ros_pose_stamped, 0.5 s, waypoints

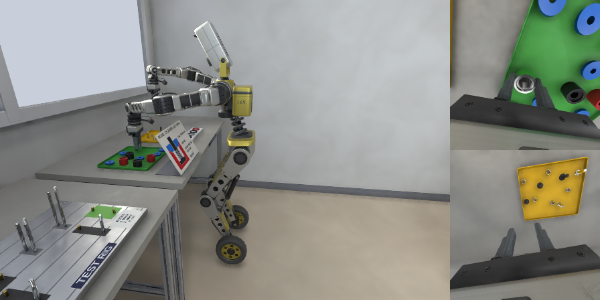R 530 -102 214, 0 0 -100, -9 100 0, 40. L 484 281 34, 0 0 -100, -18 98 0, 38. Base. Camera -151 1414 449, 12 -93 -34, -99 -13 0
right_pose: {position: {x: 0.5301, y: -0.1018, z: 0.2136}, orientation: {x: -0.044, y: 0.999, z: -0.002, w: 0.001}}
right_gripper: {position: 0.0400}
left_pose: {position: {x: 0.4842, y: 0.2808, z: 0.0343}, orientation: {x: -0.088, y: 0.996, z: 0.000, w: 0.001}}
left_gripper: {position: 0.0385}
base: {forward: 0.0000, left: 0.0000, turn_left: 0.000}

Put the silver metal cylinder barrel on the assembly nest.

right_pose: {position: {x: 0.5297, y: -0.1018, z: 0.2137}, orientation: {x: -0.044, y: 0.999, z: -0.002, w: 0.001}}
left_pose: {position: {x: 0.4642, y: 0.2480, z: 0.0904}, orientation: {x: -0.079, y: 0.997, z: -0.001, w: 0.001}}
left_gripper: {position: 0.0325}
